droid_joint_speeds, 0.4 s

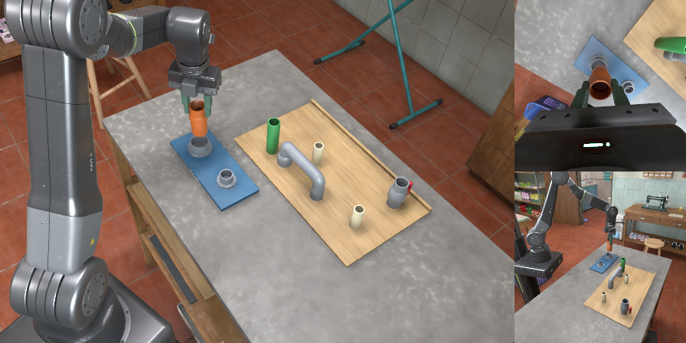R joints -25 36 80 0 64 -1, 554 154 156, -1 0 -100, 42 -91 0, 40. Torso joints 447. Base. Camera -35 -462 958, 51 37 -77, 62 -79 3

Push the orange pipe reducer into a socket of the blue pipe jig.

[-0.03, 0.05, 0.04, 0.00, -0.09, 0.03, 0.99, 0.000, 0.000, 0.000, 0.000]
